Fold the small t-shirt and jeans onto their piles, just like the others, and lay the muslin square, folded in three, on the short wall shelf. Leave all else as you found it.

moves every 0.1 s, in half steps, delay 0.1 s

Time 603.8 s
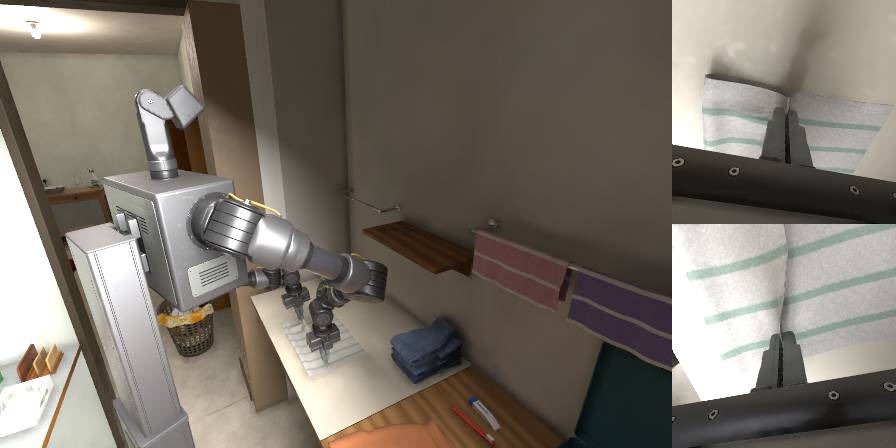C520 R479718493500599512590494544002e514614445 L450717555510599505589489545002e377646518

R504508502
hold
hold
hold
R502498501500500500514 L502500501500500500514
R504498502500500500516 L505502503500500500516
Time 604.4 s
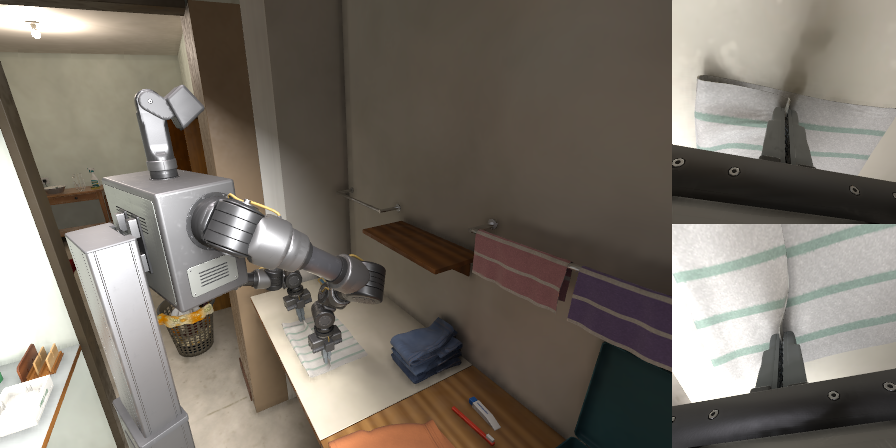C520 R480719493500599512589495544002e513614446 L450718555510599505589489545002e378646518

R507498504 L509502504
R509500504500500500507 L508500506500500500507
R511500505 L508500506
R511500505 L509500504
R515500505 L511500505
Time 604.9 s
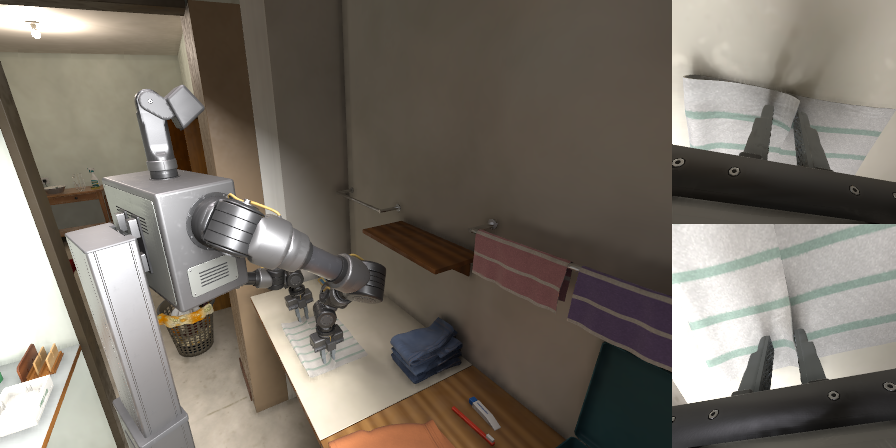C520 R482719494500599512589495544024e514613446 L452719557510599505589489545023e381645520

R519500507 L514500507500500500503
R522498509 L516500508
R526498511500500500503e504488509 L517500506
R528500512 L518500509
R526500511 L518498509
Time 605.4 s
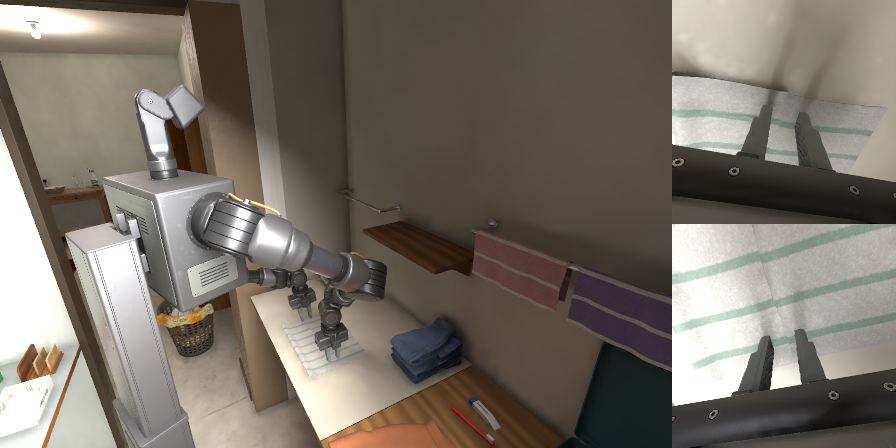C520 R487719496500599512589494544027e515611447 L456719558509599505589489545026e385642522

R522502509 L516500508
R520500505 L514498507500500500503
R518494504 L513494506
R514486503498500499503 L509488504501500498504
R513480502 L511480505502500496500
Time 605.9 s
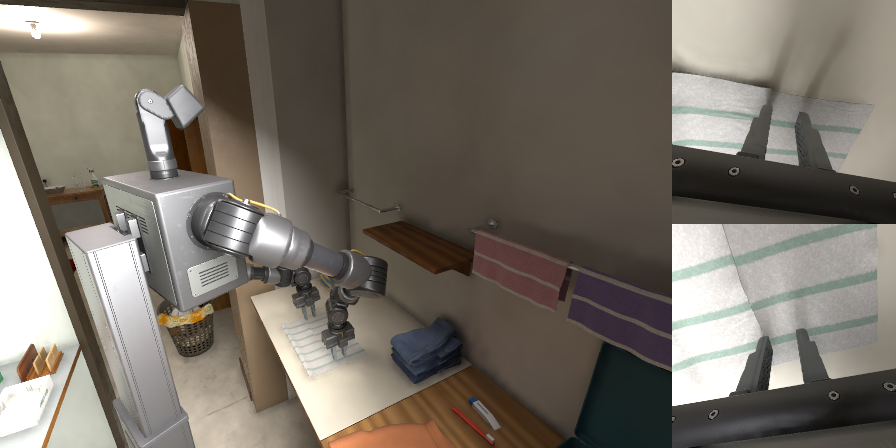C520 R492719498500599512589495544030e516610447 L460718560509599505589489545030e389640524

R509476500498500499500 L509476504502500496500
R510478498498500499500 L507476504502500496500
R507480499 L505480503
L502490501501500498500
R500496500
